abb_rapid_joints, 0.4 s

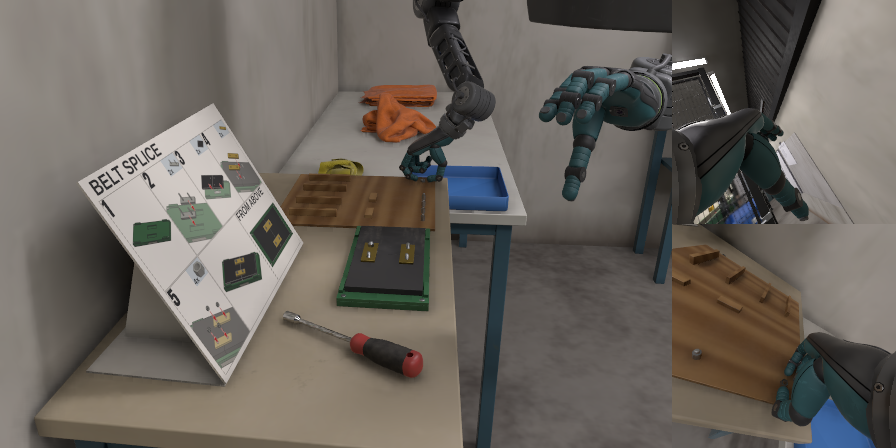R joints -44 66 -37 133 -24 -83 132, 142 -345 -3, 0 1 -100, 58 -82 0, 10, tips 17 29 106, 17 65 108, 6 43 74, -10 40 66. L joints -9 45 -14 130 -44 -52 78, 539 324 299, 79 22 -57, -55 -15 -82, 96, tips 15 12 123, 21 -106 124, 4 -106 125, -13 -107 122. Torso joints 550. Base. Camera 1045 698 479, -49 -78 -39, -84 54 -2
T_ROB_R: MoveAbsJ [-43.7,65.6,-37.3,132.9,-23.9,-83.1,132.0], vmax, fine, tool0;
T_ROB_R: g_MoveTo 9.7;
T_ROB_R: Set_thumb [17.0,29.3,106.2];
T_ROB_R: Set_index [17.4,64.8,108.2];
T_ROB_R: Set_middle [6.5,43.3,73.8];
T_ROB_R: Set_ring [-9.8,40.2,65.9];
T_ROB_L: MoveAbsJ [-9.5,45.3,-14.3,129.7,-43.8,-52.5,77.8], vmax, fine, tool0;
T_ROB_L: g_MoveTo 96.0;
T_ROB_L: Set_thumb [15.0,12.0,123.1];
T_ROB_L: Set_index [21.1,-105.7,124.2];
T_ROB_L: Set_middle [4.0,-106.2,125.3];
T_ROB_L: Set_ring [-12.5,-106.9,121.6];
Set_torso [550.4];
Set_base [0.0,0.0,0.0];

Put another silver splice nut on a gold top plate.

T_ROB_R: MoveAbsJ [-43.7,65.6,-37.3,132.9,-23.8,-83.1,132.1], vmax, fine, tool0;
T_ROB_R: g_MoveTo 1.9;
T_ROB_R: Set_thumb [18.0,34.3,106.2];
T_ROB_R: Set_index [18.8,57.2,108.0];
T_ROB_R: Set_middle [6.4,43.6,73.7];
T_ROB_R: Set_ring [-10.4,40.0,65.6];
T_ROB_L: Set_thumb [15.0,11.9,123.1];
T_ROB_L: Set_index [21.1,-105.6,124.2];
Set_base [-0.1,-0.1,0.0];
